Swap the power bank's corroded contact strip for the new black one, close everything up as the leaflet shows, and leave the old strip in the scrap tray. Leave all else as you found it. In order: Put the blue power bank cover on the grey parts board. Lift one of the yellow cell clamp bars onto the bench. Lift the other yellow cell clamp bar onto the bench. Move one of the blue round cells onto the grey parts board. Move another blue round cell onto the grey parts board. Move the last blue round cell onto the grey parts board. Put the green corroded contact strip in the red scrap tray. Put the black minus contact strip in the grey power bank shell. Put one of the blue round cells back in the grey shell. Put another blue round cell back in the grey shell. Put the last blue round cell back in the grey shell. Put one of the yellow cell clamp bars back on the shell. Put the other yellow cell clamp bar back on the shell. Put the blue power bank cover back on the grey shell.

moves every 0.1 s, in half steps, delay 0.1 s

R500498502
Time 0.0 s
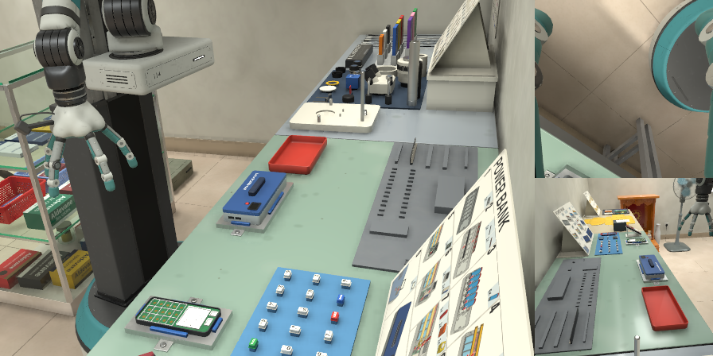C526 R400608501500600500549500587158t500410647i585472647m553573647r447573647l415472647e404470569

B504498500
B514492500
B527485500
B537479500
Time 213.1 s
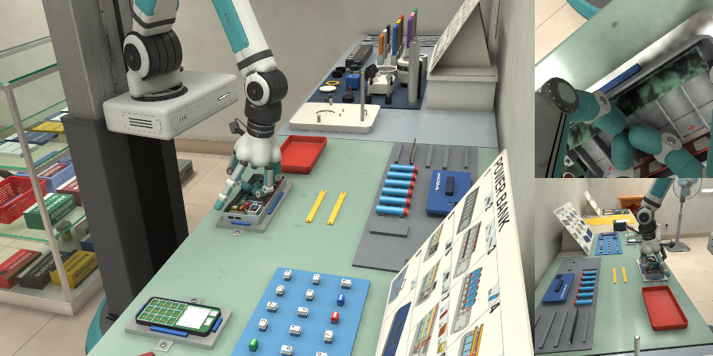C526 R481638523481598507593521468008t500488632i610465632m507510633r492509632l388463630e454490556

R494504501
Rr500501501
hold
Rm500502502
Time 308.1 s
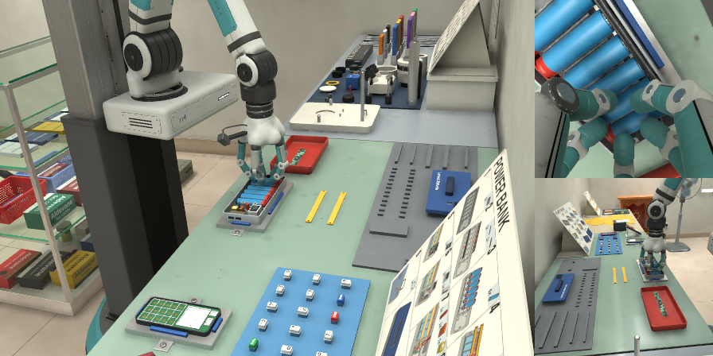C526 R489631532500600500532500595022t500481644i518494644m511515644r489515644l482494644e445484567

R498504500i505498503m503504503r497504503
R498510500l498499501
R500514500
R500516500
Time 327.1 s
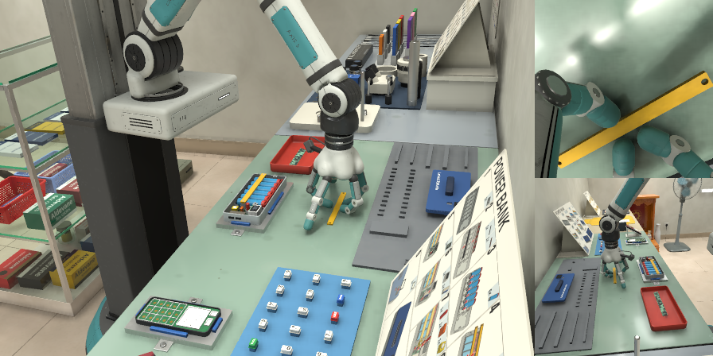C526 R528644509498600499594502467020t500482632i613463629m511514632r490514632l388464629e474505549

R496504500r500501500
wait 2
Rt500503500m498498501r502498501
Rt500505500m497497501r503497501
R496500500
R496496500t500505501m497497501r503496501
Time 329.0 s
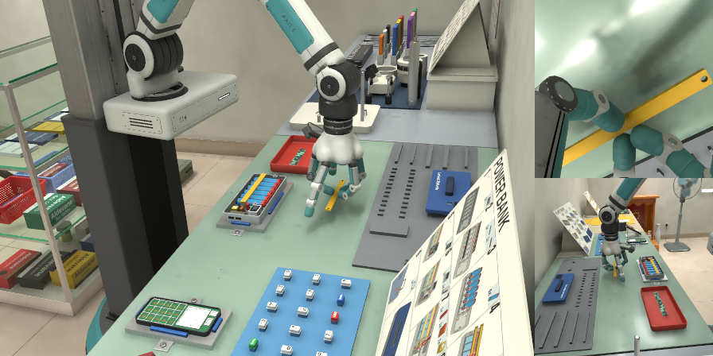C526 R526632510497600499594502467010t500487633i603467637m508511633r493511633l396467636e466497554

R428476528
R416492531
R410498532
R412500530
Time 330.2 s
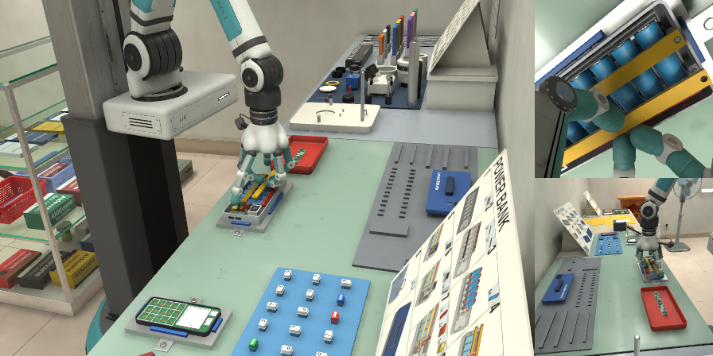C526 R489633522497600499594503467010t500487633i602467637m507511633r493511633l397467636e449486562

hold
R500504500500498500500
R498508500
R498506498
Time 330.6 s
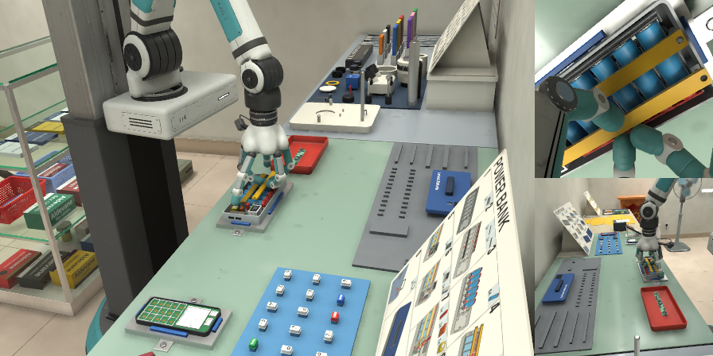C526 R490633522497600499595503468010t500487633i601467638m508511633r493511633l398467637e450487561

R498502498
hold
hold
R498498502
hold
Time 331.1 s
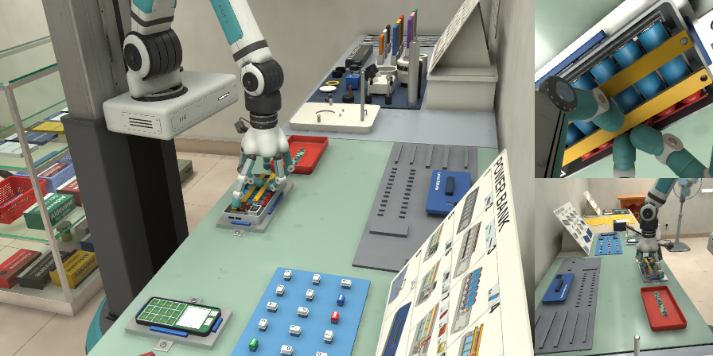C526 R489634522497600499595503468010t500487633i601467638m508511633r493511633l398467637e450487561

R498500502
R496502500
R498500500
R500500500
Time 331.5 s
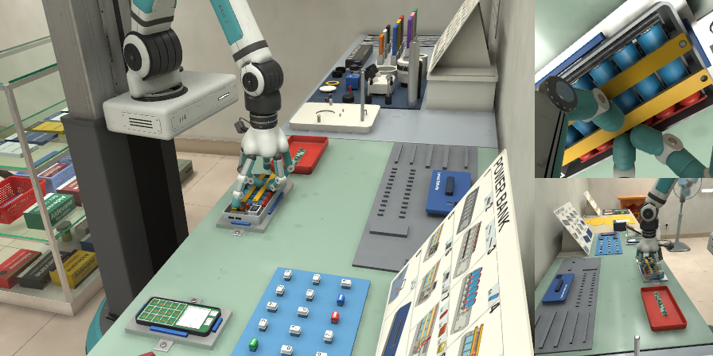C526 R489635522497600499595503468010t500487633i601467638m508511632r493511633l398467637e450487561

hold
R496502502t500504498m501497500l501500501
hold
R498502500
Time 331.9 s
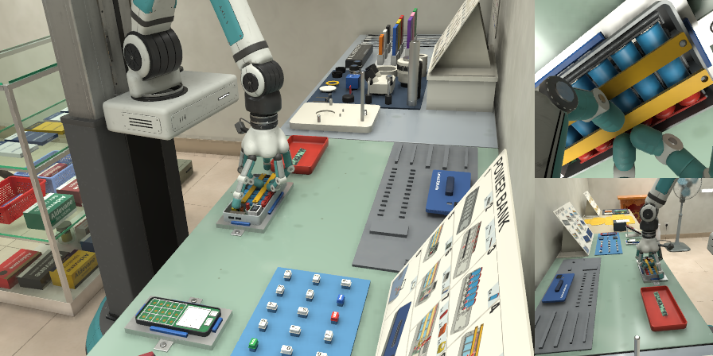C526 R489635523497600499595503468010t500487633i601467638m508511633r493511633l398467638e450487561

R498502498
R498502498
hold
hold
R500502500
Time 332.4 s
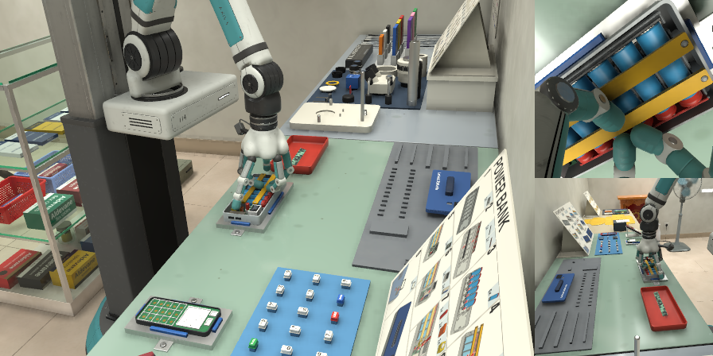C526 R489635522497600499595503468010t500487633i601467638m508511633r493511633l399467638e451487560

R500504500t500503498m500498499r500498499
Rt500501500m500499500r500499500
Rt500499500m500501500r500501500
Rr499501500
Rt500498500m501501500
Rm501501500r499501500
Rt500498501m501502500
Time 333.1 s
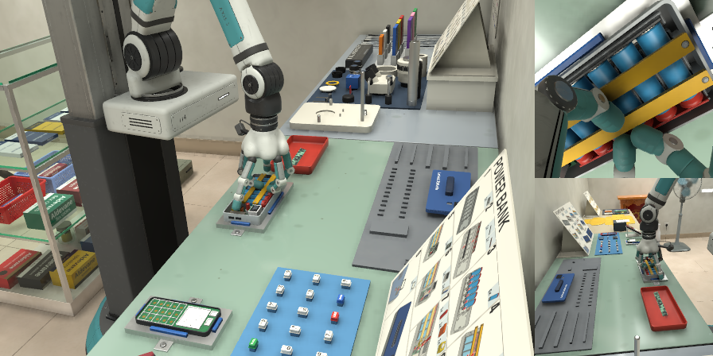C526 R490636522497600499595503468013t500485632i601467638m509512633r492512633l399467638e451487560

Rm502502501
Rt500497501m503503501r499502500
R498502500t500496501m503504501r498503500
Rr499502500
Rt500494502i503499498m504506502r497503501l497499498
R496500500t500494502i507498495l493498495
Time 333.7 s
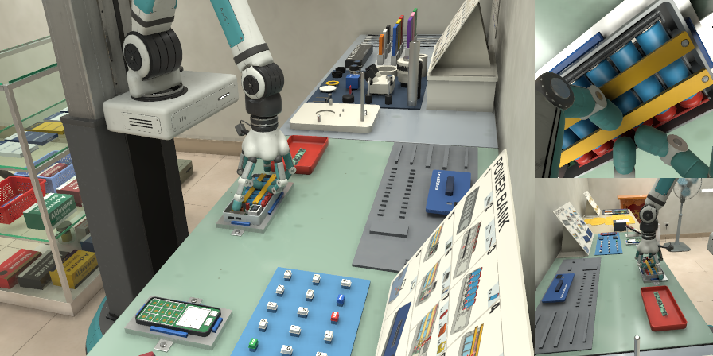C526 R490636522497600499595503468019t500483632i603467638m511515632r490514633l398467638e451487560

R496498500t500494502i509497493l491497493
R496496502i508497494r499501500l492498494
R496492502i505498495l495498495
R498488500i503499497m499499499l497499497
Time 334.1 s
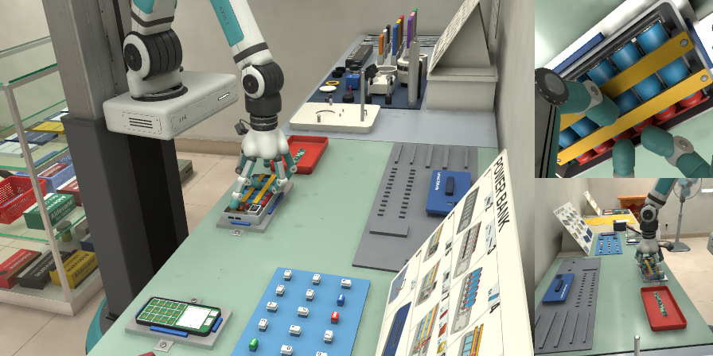C526 R489635522496600499595503468026t500478634i610464631m513518634r489515633l389464631e451487561

R498490498t500501500i502499498m498497499
Rt500503499i502499498
Ri504499496l499500499
Rt500502499i502500498
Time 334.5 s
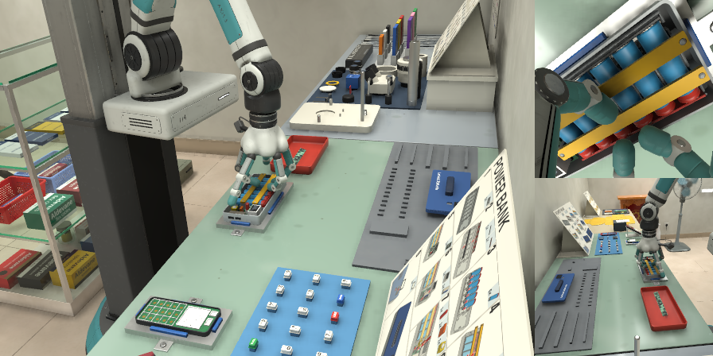C526 R489634522497600499595503468022t500480633i611464631m511515633r489515633l388463629e450487561

R500496500t500499500i503499497m501502500r499501500
R498482500t500495500i503499497m503505500r497504500
R500464500t500491500m505507500r495507500
R510450499t500489500m506509500r494509500
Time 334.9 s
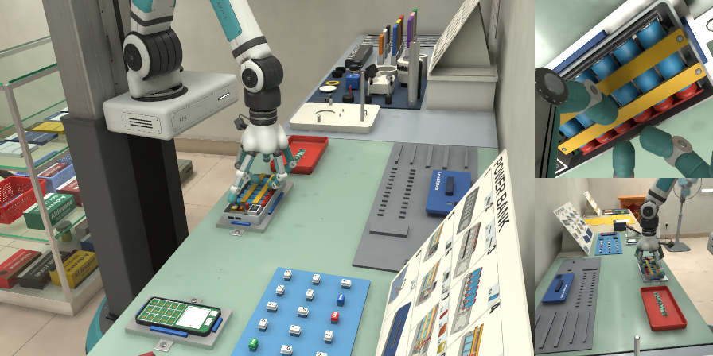C526 R490629522497600499595503468034t500474633i612464630m514520633r486520633l387464629e447485564

R526446498t500489503m507509503r493510503
R556464493t500490506m507510507r493510507
R584486491502500498500t500489511m507510511r493510511
R595498490t500489511m507510511r493510511
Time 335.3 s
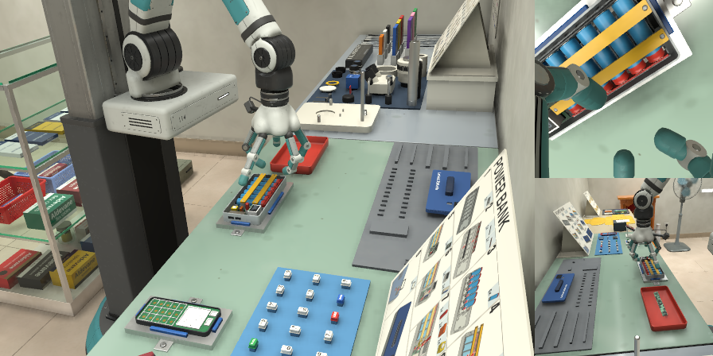C526 R504622521497600499595502468063t500461641i612464630m523532641r477532642l387464629e449485565

R599498490t500489507m507509507r493509507
R599498490t500489503m507509503r493509503
R597498490t500489501m507509501r493509501
R597498490t500488500m507510500r493510500
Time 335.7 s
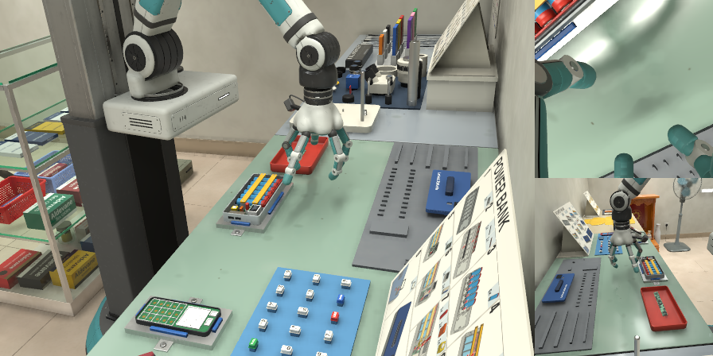C526 R527622519497600499595503468089t500447647i612464630m531543647r469543647l387464629e462492561

R597496488500502496500t500488500m507510500r493510500
R597496486t500491500m506508500r494508500
R597498486
R597500486
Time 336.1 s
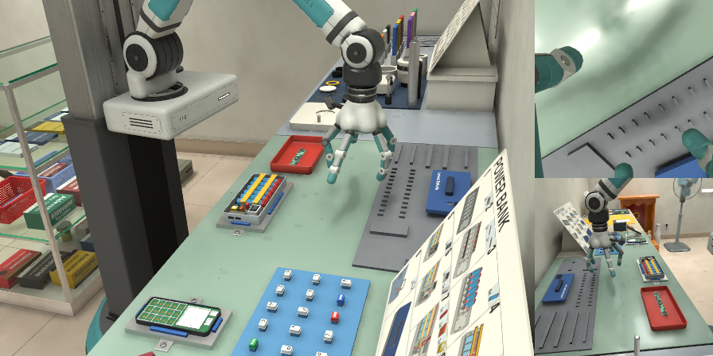C526 R547622516498600499594502467110t500437647i612464630m537551647r463551647l387464629e475501557

R597502488
R597502486500500496500
R597500486
R593498490
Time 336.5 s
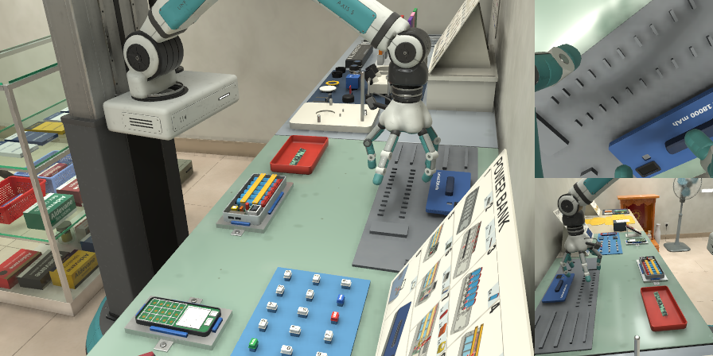C526 R572622513499600500594501467112t500436647i612464630m538552647r462552647l387464629e487515554

R588498493
R576500492
R561504491
R544510492502500496500
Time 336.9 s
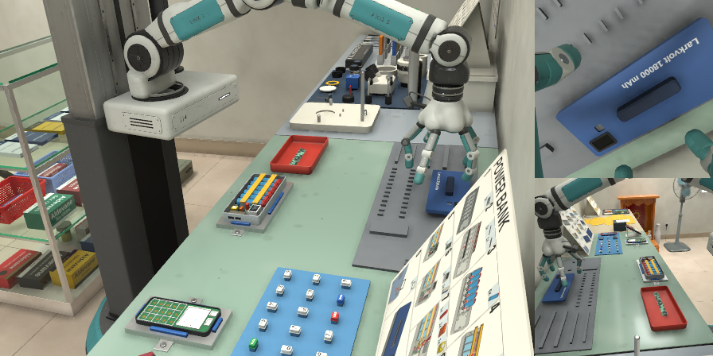C526 R588623512499600500594501467112t500436647i612464630m538552647r462552647l387464629e498533552

R528514494
R512510497500500498500
hold
hold
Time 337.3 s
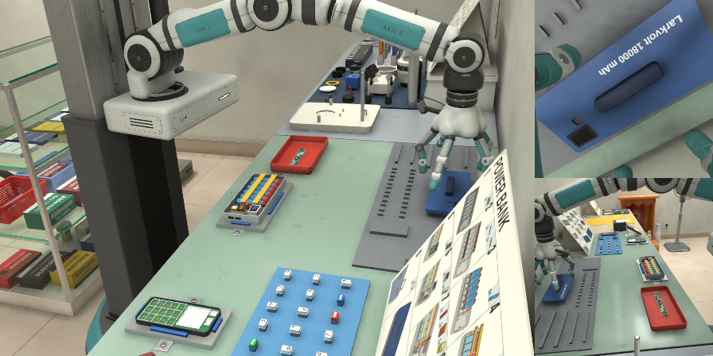C526 R591626511500600500594500467112t500436647i612464630m538552647r462552647l387464629e500539552

hold
R496514498t500501500i501500499m499499500r501499500
R496532498t500503500m498498500r502498500l501500501
R496538498500502500500t500507500i499500501m496495500r504495500l503501503
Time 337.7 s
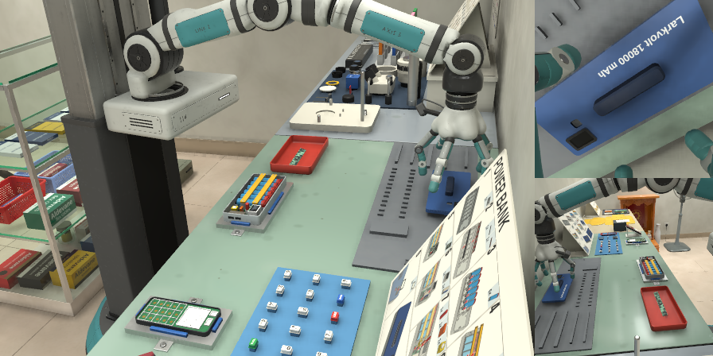C526 R591629511500600500594500467110t500437647i611464631m537551647r463551647l387464629e500540551

R496536500t500500499i502499498m500499500r500499500l499500500
R496528500t500499500r499500500l499500499
R496522500t500497500m501501500r499501500
Ri501500499
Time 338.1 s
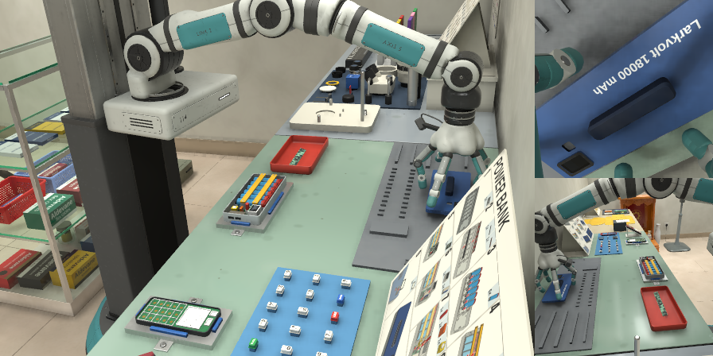C526 R590636511500600500594500466107t500438647i613463629m537550647r463550647l388464629e501543551

R496502500
hold
Rt500502500m499499500r501499500
Rt500505500m497496500r503496500
Rt500509500m495493500r505493500
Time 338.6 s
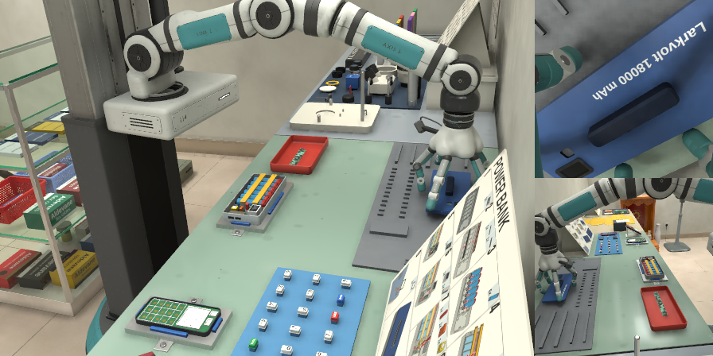C526 R590637511500600500594500466105t500440647i611464631m536549647r464549647l387464629e501543551

Rt500511500m493491500r507491500
Rt500511500m493490500r507490500
Rt500502500m496495500r501499500
Rt500504499i501500499m499498499r501498499l501500501
